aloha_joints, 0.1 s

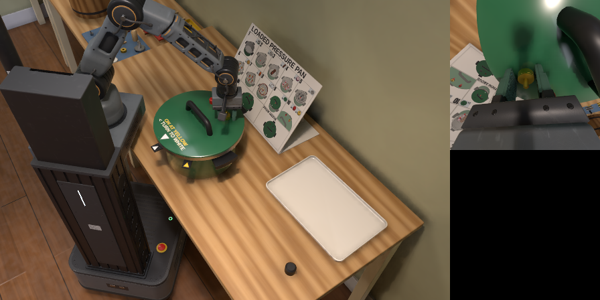R joints 86 25 108 0 47 -98, 91 -432 185, 0 0 -100, -22 98 0, 36. Torso joints 543. Base. Camera -929 -616 1254, 63 12 -77, 18 -98 0
[1.498, 0.429, 1.893, -0.002, 0.824, -1.716, 0.38, 0.543, 0.000, 0.000, 0.000]

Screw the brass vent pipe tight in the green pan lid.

[1.500, 0.425, 1.900, -0.001, 0.812, -1.801, 0.00, 0.543, 0.000, 0.000, 0.000]
